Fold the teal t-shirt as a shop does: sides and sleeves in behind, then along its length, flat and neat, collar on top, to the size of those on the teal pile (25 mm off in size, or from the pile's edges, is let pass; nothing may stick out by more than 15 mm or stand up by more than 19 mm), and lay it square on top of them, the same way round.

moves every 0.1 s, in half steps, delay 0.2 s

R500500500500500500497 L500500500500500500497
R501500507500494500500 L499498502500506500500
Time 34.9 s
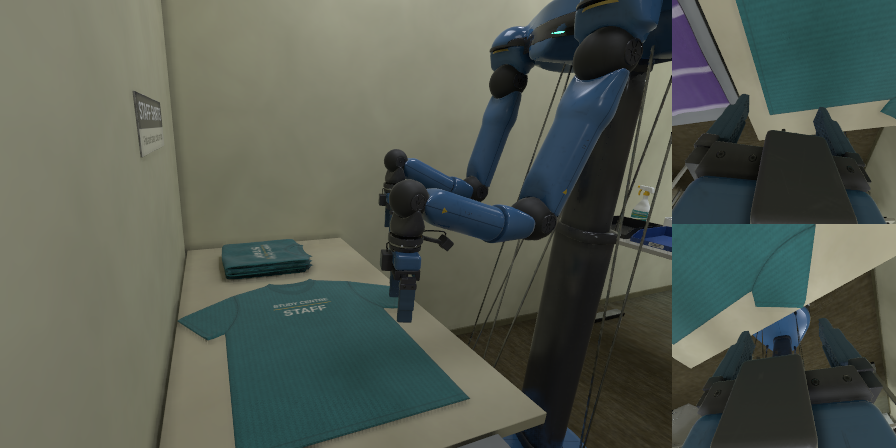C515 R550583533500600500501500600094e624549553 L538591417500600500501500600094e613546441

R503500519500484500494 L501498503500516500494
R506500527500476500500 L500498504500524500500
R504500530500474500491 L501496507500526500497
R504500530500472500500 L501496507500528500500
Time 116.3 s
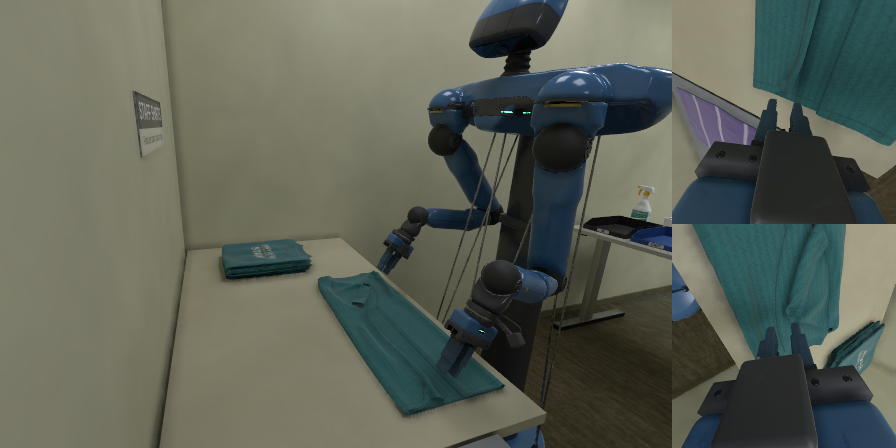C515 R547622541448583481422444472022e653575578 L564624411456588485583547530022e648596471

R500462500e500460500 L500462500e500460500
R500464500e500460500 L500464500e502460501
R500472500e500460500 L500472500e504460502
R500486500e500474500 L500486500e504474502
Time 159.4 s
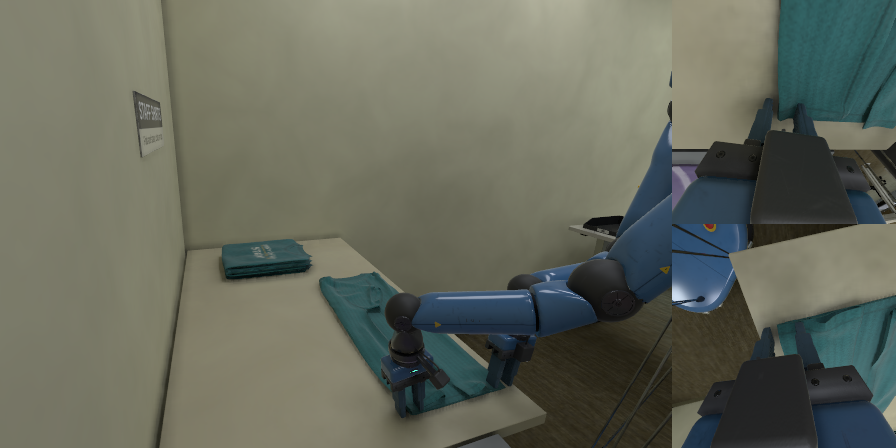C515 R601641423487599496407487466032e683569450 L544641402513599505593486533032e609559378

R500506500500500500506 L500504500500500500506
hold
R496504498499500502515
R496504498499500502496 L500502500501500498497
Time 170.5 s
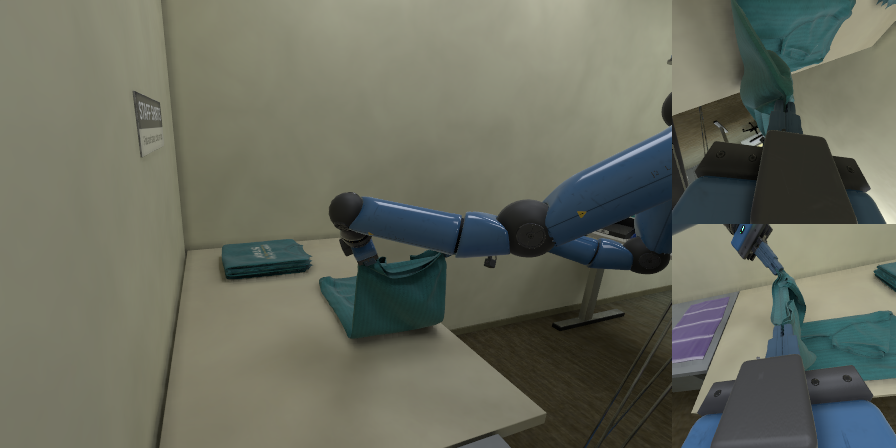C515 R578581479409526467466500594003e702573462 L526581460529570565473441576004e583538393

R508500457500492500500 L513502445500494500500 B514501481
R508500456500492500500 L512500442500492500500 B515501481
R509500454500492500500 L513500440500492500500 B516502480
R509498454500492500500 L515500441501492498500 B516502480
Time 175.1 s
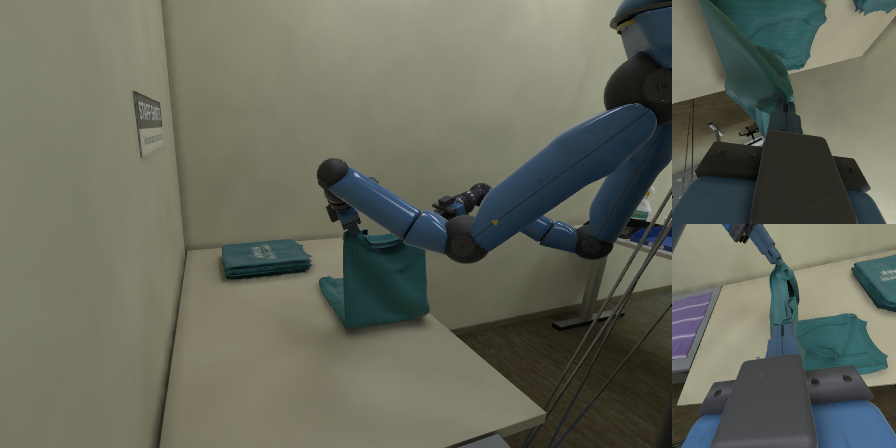C515 R567571508413538468466500594003e681571481 L516571489526576560471447580004e568552419

R493528525500500496500 L491526526497498501500
R495524522 L493526521497498501500
R497516512501500498500 L495514511497498501500
R498504504 L498502504
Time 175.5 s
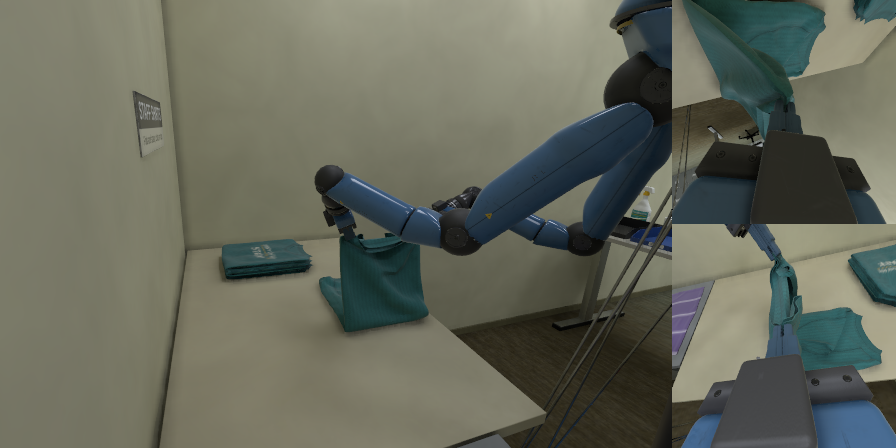C515 R565577514415541469466500594003e678570484 L514577495525578558471449581004e567549423

hold
hold
hold
hold
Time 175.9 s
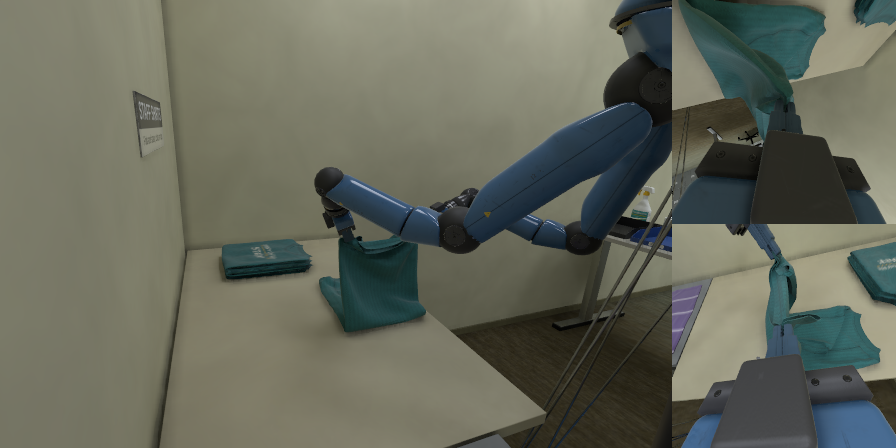C515 R565578515415542469466500594003e677570485 L513578496525578557471450581004e567549424

hold
hold
hold
hold
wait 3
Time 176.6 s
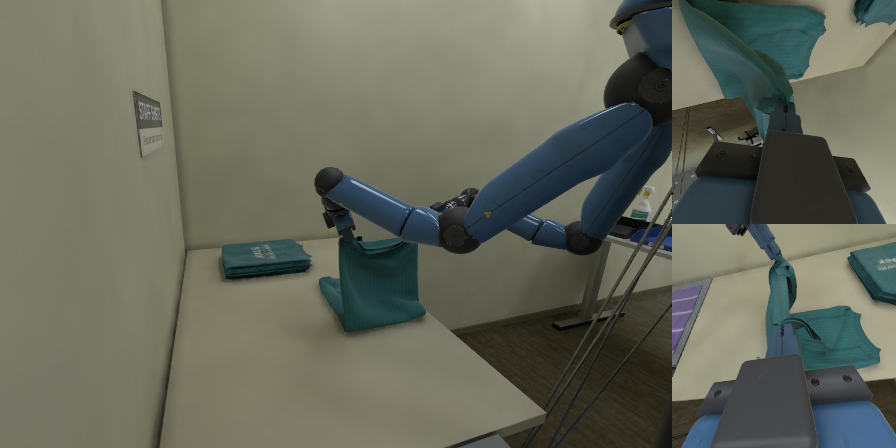C515 R565578515415542469466500594003e677570485 L513578496525578557471450581004e567549424

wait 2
R500500500
R498504504490498502500 L498502504499496497500
R497506507479494508500 L497508507498494495500
R497510512474492510500 L498510510496492494500
R497512512471490511500 L497510512494492493500
R497510512468490512500 L497512512495490491500
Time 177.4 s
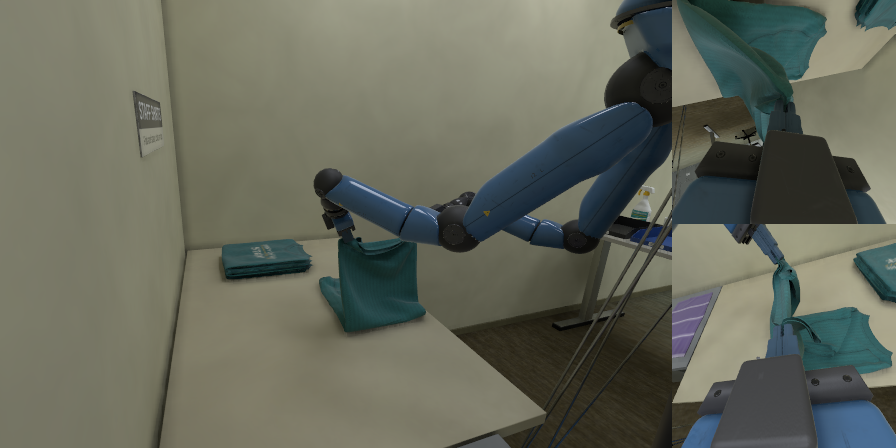C515 R564579516414535462463509592003e676569487 L513579497525578557467452581004e566548424

R499510513468490512500 L497512512497490492500
R499510513468490512500 L495510511497490492500
R497510512467490512500 L495510511495490491500
R495512511468490512500 L496512509494490493500
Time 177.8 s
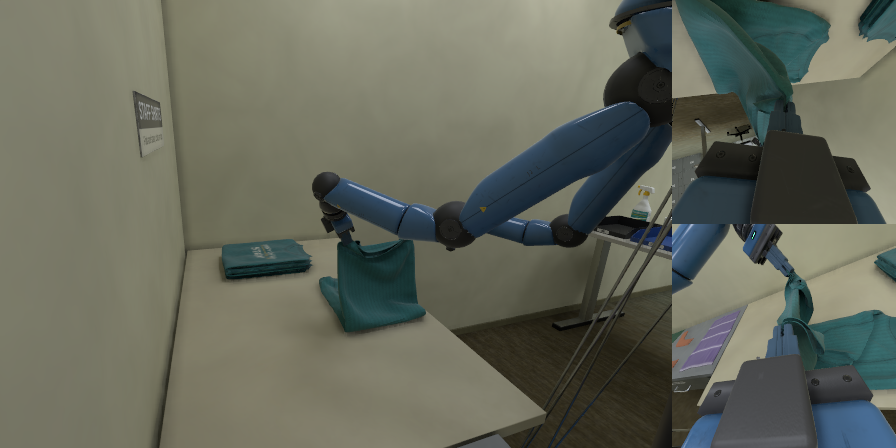C515 R564582519415516449454526585003e672567493 L512582500526579556459457580004e565546426

R498512510471490511500 L496510509496490494500
R499510508474490510500 L498508510497492492500
R499508508477492508500 L499506508496492494500
R498504504487496505500 L498504504
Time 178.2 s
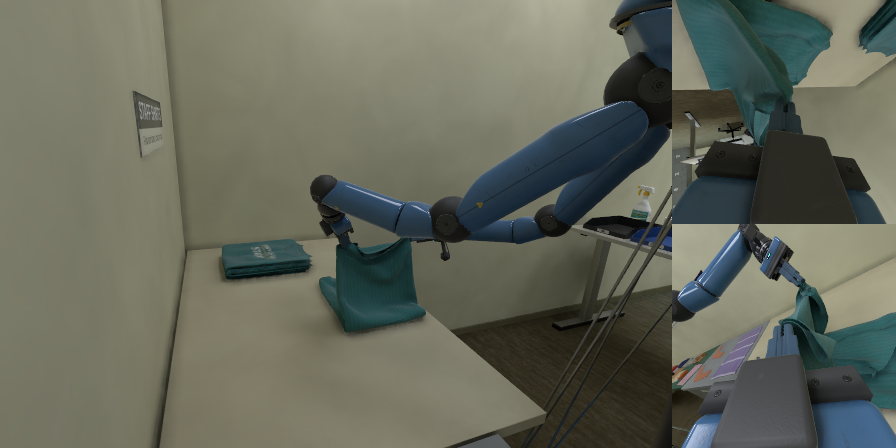C515 R563585521419495441444540573002e665562501 L511585502526579555450462578004e564544428

R500500500496498500500
hold
hold
hold
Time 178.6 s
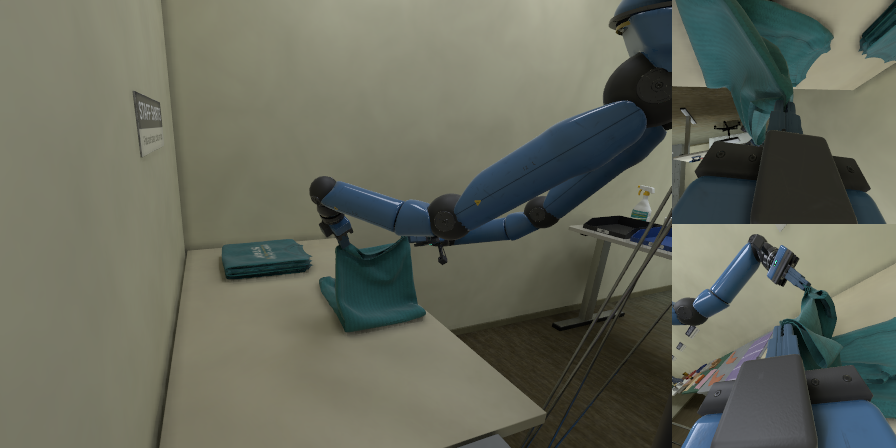C515 R563586522421488440441545568002e659557507 L511585503526579555448464577004e563543429

hold
hold
L500500500501500498500
hold
hold
